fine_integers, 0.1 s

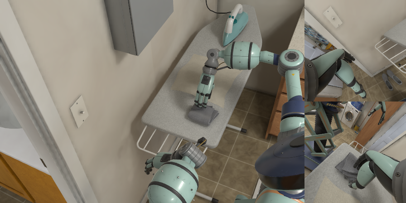R 457 -425 931, 0 0 -100, 1 100 0, 45, tips 15 17 124, 21 77 125, 4 77 125, -13 77 122. L 427 53 1061, 0 0 -100, -100 0 0, 96, tips 15 12 123, 21 -106 124, 4 -106 125, -13 -107 122. Camera 117 577 2097, 36 -57 -74, -89 -45 -8
45729,-42548,93123,94,31368,-50,4534,1484,1669,12422,2064,7668,12525,392,7739,12494,-1292,7718,12186,42659,5256,106106,-22208,22212,19,9600,1503,1196,12309,2111,-10564,12424,397,-10618,12530,-1256,-10691,12153

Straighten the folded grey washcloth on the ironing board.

45719,-44781,93415,466,31365,-123,4547,1469,1683,12421,2059,7662,12527,389,7735,12490,-1289,7730,12185,42634,5219,106117,-22205,22210,8,9600,1502,1195,12310,2112,-10563,12425,397,-10616,12531,-1257,-10692,12153
